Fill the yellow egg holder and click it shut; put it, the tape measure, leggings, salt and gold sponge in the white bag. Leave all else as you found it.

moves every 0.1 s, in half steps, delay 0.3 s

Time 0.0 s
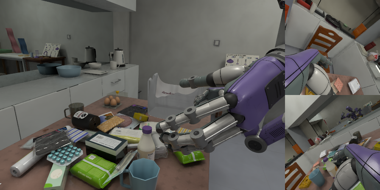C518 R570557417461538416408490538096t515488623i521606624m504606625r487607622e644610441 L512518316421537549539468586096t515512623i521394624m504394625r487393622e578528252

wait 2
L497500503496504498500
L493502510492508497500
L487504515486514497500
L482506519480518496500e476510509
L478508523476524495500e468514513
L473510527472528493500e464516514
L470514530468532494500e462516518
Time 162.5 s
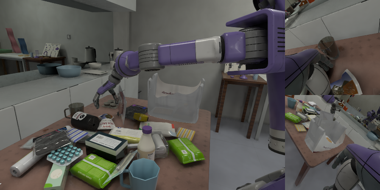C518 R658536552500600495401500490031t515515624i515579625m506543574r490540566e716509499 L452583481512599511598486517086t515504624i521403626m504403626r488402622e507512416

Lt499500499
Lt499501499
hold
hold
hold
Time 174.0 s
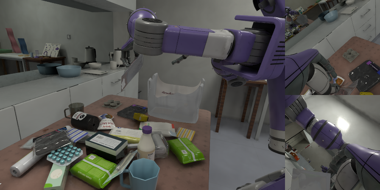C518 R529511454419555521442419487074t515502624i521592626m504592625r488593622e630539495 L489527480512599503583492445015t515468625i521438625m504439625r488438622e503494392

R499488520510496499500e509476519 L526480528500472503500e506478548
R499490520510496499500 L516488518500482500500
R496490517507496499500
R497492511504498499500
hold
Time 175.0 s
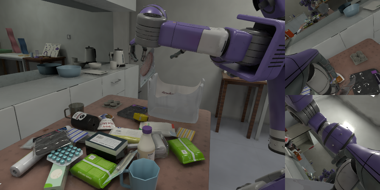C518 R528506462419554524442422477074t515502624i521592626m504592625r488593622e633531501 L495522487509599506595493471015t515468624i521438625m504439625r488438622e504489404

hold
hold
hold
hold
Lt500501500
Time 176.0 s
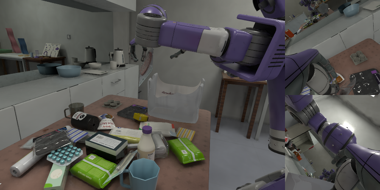C518 R528506461419554524442422477074t515502624i521592626m504592625r488593622e633531501 L495522487509599506595493471015t515469624i521438625m504439625r488438622e504489404

R457526515491502502500t500497500
R463526513494502503500 Lt500499501
R466526510
R467526509e489498494
R468526510e491486502 Lt499500500
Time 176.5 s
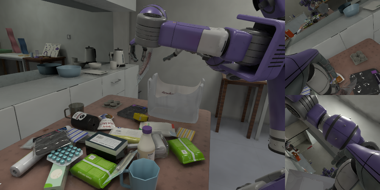C518 R519511464418554521443420483069t515505625i521589626m504589625r488590622e630536496 L495522487509599506595493471015t516469624i521438625m504439625r488438622e504489404

R468524510e490484504
R470524509e489484502
R481516506e493488501
R493506504 L500498500t500500499
hold
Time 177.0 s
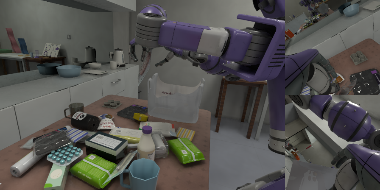C518 R511518466418553521443419484070t515504625i521589626m504589625r488590622e627535495 L495522488509599506595493471014t515468625i521438625m504439625r488438622e504489404

Rm500498500r500498500 Lt500501499
Rt500506500i500494500m500493500r500493500
Rt500510500i500489500m500488500r500488500
Rt500510500i500489500m500488500r500488500
Rt500509500i500489500m500488500r500488500 Lt500500501
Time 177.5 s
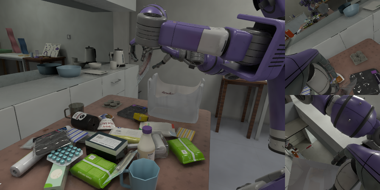C518 R509520467418553521443419484069t515504625i521589626m504588625r488588622e626533496 L495522487509599506595493471015t515468624i521438625m504439625r488438622e504489404

Rt500509500i500488500m500488500r500488500
Rt500510500i500488500m500490500r500493500
Rt500511500i500494500m500495500r500495500
Rt500502499i500497499r500493500
Rt500507498i500493498m500496499r500491500
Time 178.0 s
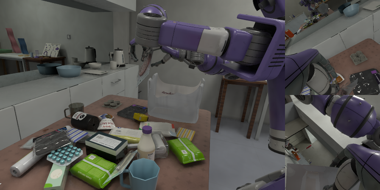C518 R509520467418553521443419484038t515518625i521572626m504570625r488571622e626533496 L495522488509599506595493471015t515469624i521438625m504439625r488438622e504489404

Rt500504500i500497500m500497500r500498500
Ri500497500m500495500r500496500
Rt500503501i500498501m500496501r500494500
Rt500505500i500496500m500495500 Lt499500500
Rt500506500i500496500m500495500r500493499
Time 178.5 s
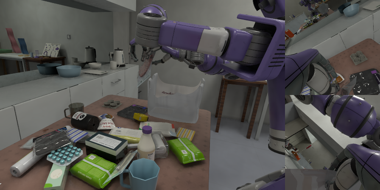C518 R509520467418553521443419484018t515529624i521561625m504563625r488561622e626533496 L495522488509599506595493471015t515468625i521438625m504439625r488438622e504489404

Rt499507500i500495500m500494500r500493499
Rt499507499i500495500m500495500
Rt500509499i500494500m500494500r500494500
Rt500505498i500493499m500493499r500495500
Rt500505499i500492499m500493499 Lt500501500
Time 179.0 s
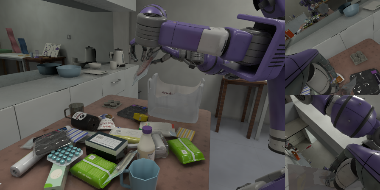C518 R509520467418553521443419484009t515532625i521558626m504556626r487553622e626533496 L495522488509599506595493471014t515468625i521438625m504439625r488438622e504489404

Ri500492498
Rt500512497i500495498m501497498
Rt501520494i499492497m501495497
Rt502526491i499489495m501493496
hold
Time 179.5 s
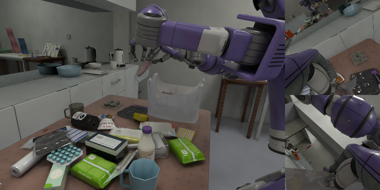C518 R509520467418553521443419484005t515531626i521552626m504549627r487549623e626533496 L495522488509599506595493471015t515468624i521438625m504439625r488438622e504489404

Rt502524492
hold
Rt501523492
hold
Lt500500499
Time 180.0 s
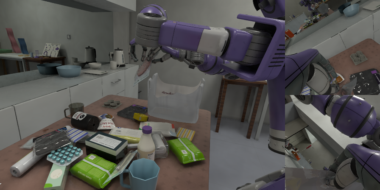C518 R509520467418553521443419484001t516535625i522552626m504550626r487549623e626533496 L495522487509599506595493471015t515468624i521438625m504439625r488438622e504489404

hold
hold
hold
Lt500500501
hold
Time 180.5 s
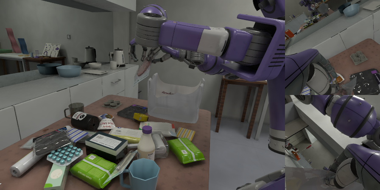C518 R509520467418553521443419484001t516535626i522551626m504550626r487549623e626533496 L495522487509599506595493471015t515468624i521438625m504439625r488438622e504489404

Ri498489496
hold
Lt500501500
L499496501
L493480501
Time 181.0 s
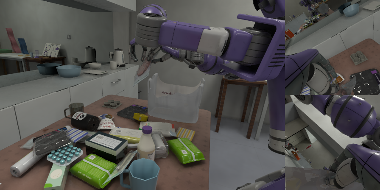C518 R509520467418553521443419484001t516535626i522552626m504550626r487549623e626533496 L495522487509599506595493471015t515468624i521438625m504439625r488438622e504489404

L489464502
L487454504
Rr501496498 L487456504
L486458505
L488456505501500501500t501502500i500496500m500496500r500496500
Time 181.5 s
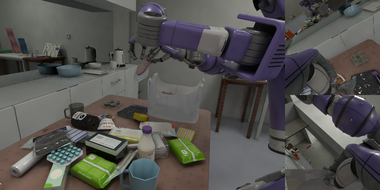C518 R509520467418553521443419484001t516535626i521552626m504550626r487549623e626533496 L494517488509599506595493471016t515469624i521438625m504439625r488438622e505487405

L493460504501500504500t501508500i500490500m500490500r500490500
L493466501501498507500t500513500i500486500m500485500r500489500
L494470500501498507500t500516500i500484500m500483500r500487500
L496474501501500507500t500517500i500483500m500483500r500485500
L499476501502500509500t500514500i500487500m500488500r500485500
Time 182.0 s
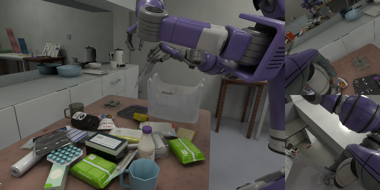C518 R509520467418553521443419484000t517535626i521552626m504549626r488546621e626533496 L491507489508599507595494471024t515473624i521434625m504434625r488434622e506484407

L499478501502498509500t500508500
L500478500502498509500
L500478500502500509500
L500478500503500506500r500499500
L500478500503500506500
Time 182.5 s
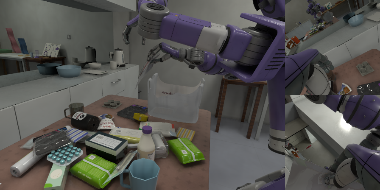C518 R509520467418553521443419484000t518536626i521552626m504548626r488546621e626533496 L490499489500600509596502472069t515495625i521411625m504411625r488411622e506482408

L500476500e504484502
L500476500501500504500
L500478500
L500480500501500504500
L500478500
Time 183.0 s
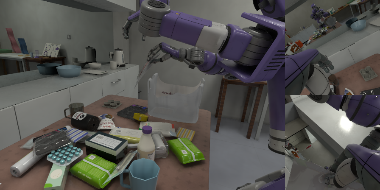C518 R509520467418553521443419484000t518536626i521552626m504548625r488546621e626533496 L489493489495599511596508472070t515496625i521411625m504411625r488410622e507479408

L500476500500500503500
L500476500500498503500
L500478500501498504500
L503478500501500504500
L501480499
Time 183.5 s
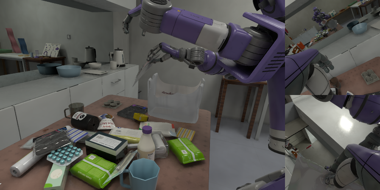C518 R509520467418553521443419484000t518536625i521552626m504548626r488546621e626533496 L489488489492599511595511472070t515496625i521411625m504411625r488410622e508477409

L500486500
hold
hold
hold
R506498503 Lt500501500i500499500m500499500r500499500
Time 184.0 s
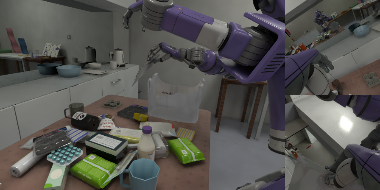C518 R509520467418553521443419484000t518536625i521552626m504548626r488546621e626533496 L489483489490599512595513473070t515496625i521411625m504411625r488410622e509475411

R536488527497508500500 Lt500506500i500493500m500493500r500494500
R569480554494516500500 Lt500508500i500492500m500492500r500492500
R586476567493520501500e571504538
R592474570493520501500e573498538
R589472570493520501500e575494534
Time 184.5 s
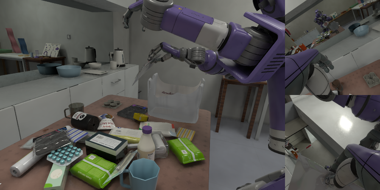C518 R511519469419554522443419486000t518536625i521552626m504548626r488546621e629534497 L489483489490599512595513473074t515498625i521408626m504409625r488408622e509475411

R588474569494520500500e575494529 L496506498500498500500
R589476570494522500500e577492524 L476540495500492497500
R592480570494522500500e580492522 L454580491499486493500
R591482569493520501500e584490518 L441598486500484489500
R591486566493518501500e587490512 L441598486500484489500
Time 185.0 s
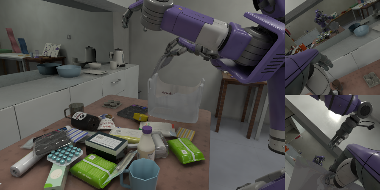C518 R534512488423555533442418501000t518536625i521552626m504548626r488546621e647533506 L489483489490599512595513473086t515504625i521403625m504403625r488402622e509475411

R592488565494520500500e590486507 L442598488499482490500
R596490566494520500500e596484501 L444602489499482490500
R595494565494518500500e598484494 L445600488499482490500
R594498563494518500500e600482487 L448602488500484492500
R595498562494518500500e601478480 L451602488500484492500
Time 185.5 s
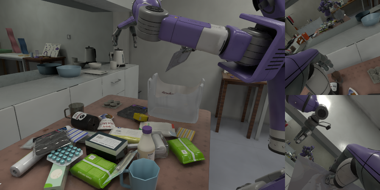C518 R561508507430557544445419517000t518536625i521552626m504548626r488546621e675530510 L474509486497599510599504488086t515504625i521403625m504403625r488402622e505487406

R598500565494518500500e605474472 L454608488500484492500
R596504563494518500500e605472466 L461608493500486492500
R597504561496518501500e598464459 L466608493500488492500
R595506559494516500500 L472608493500488494500
R598506562494516500500 L475612493500488494500
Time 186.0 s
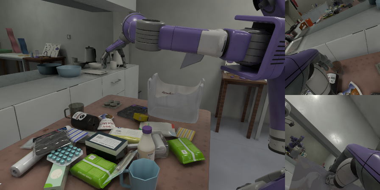C518 R584507523437559550448420529000t518536625i521552626m504548626r488546621e697526506 L463534483504599510600496502086t515504625i521403625m504403625r488402622e504494405

R595506562494516500500 L480610496500490494500e505534523
R595506562494518500500 L482612498500490494500e509536524
R598506562494518500500 L480614496500490497500e511542530
R597506561496518501500 L485604495500492497500
R597506561496518501500 L492566497
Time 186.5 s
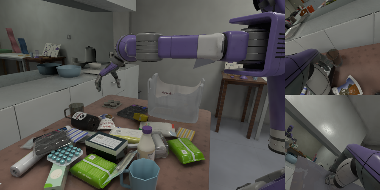C518 R609509539445561556453421540000t517536625i521552626m504548626r488546621e721515494 L456563481510599510599489512086t515504625i521403625m504403625r488402622e505504409

R591506558494516500500 L497526500500498500500
R561502537497510500500
hold
hold
hold
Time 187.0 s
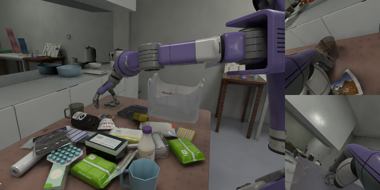C518 R637511557454564561461423551000t517536625i521552626m504548626r488546621e735497479 L452583481512599511597486518086t515504625i521403625m504403625r488402622e507512416

hold
hold
hold
hold
hold
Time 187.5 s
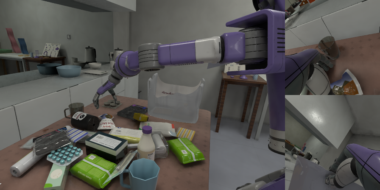C518 R638511557454564562462423551000t517536625i521552626m504548626r488546621e735497479 L452583481512599511597486518086t515504625i521403625m504403625r488402622e507512416

hold
hold
hold
hold
hold
